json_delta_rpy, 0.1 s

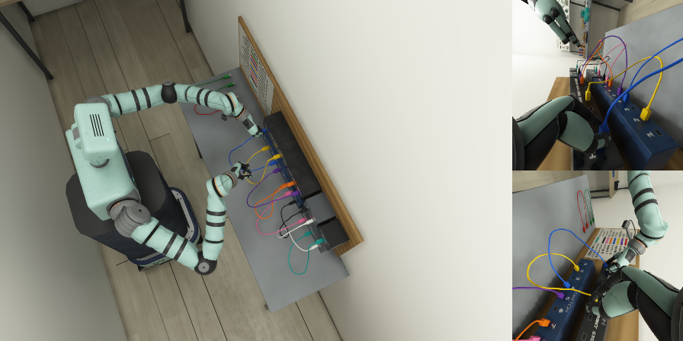R 518 -219 1122, 66 -27 -71, 38 93 0, 0, tips 13 32 105, 14 47 105, 5 37 62. L 648 -53 1091, 62 -4 -78, -1 100 -6, 3, tips 15 -28 104, 14 -49 105, 6 -38 53. Base. Camera 301 -700 2576, 16 31 -94, 91 -41 2

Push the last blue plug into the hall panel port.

{"right": {"position": {"x": -0.3, "y": 0.1, "z": 0.0}}, "left": {"position": {"x": 2.6, "y": 0.2, "z": 0.1}, "grip": 0.00}}
